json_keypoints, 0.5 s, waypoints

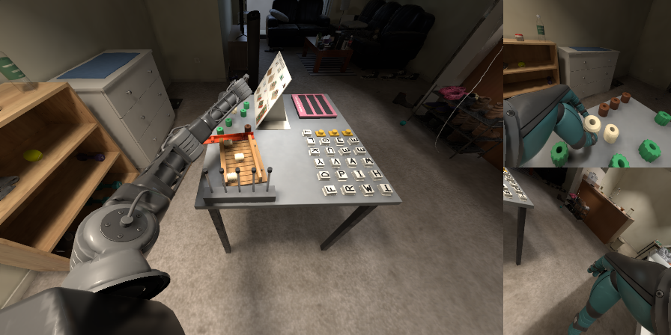R 433 -365 162, 0 0 -100, 100 0 0, 96, tips 15 -12 123, 21 106 124, 4 106 125, -13 107 122. L 482 891 99, 39 48 -79, 75 -66 -3, 18, tips 15 -23 124, 16 -67 125, 6 -45 63, -10 -43 55. Base. Head 63 49. Camera 195 70 557, 30 59 -75, 89 -45 0
{"right": {"points": [432.8, -365.2, 282.4, 374.8, -365.1, 162.4, 490.8, -365.1, 162.4], "thumb": [14.9, -12.0, 123.1], "index": [21.1, 105.6, 124.2], "middle": [3.9, 106.2, 125.3], "ring": [-12.5, 106.7, 121.6]}, "left": {"points": [435.2, 833.7, 194.1, 495.7, 878.5, 98.8, 467.4, 903.2, 99.8], "thumb": [15.0, -23.2, 124.3], "index": [15.6, -67.2, 125.1], "middle": [6.4, -44.5, 62.8], "ring": [-10.0, -43.0, 55.5]}, "base": [0.0, 0.0, 0.000], "head": [1.100, 0.850]}

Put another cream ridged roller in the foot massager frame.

{"right": {"points": [432.8, -365.2, 282.4, 374.8, -365.2, 162.5, 490.8, -365.2, 162.4]}, "left": {"points": [464.7, 779.2, 229.9, 480.8, 800.0, 112.3, 471.4, 820.1, 116.7], "thumb": [16.1, -37.7, 121.2], "index": [17.3, -54.2, 121.7], "middle": [6.4, -44.8, 62.7], "ring": [-10.0, -43.2, 55.2]}, "head": [1.098, 0.851]}
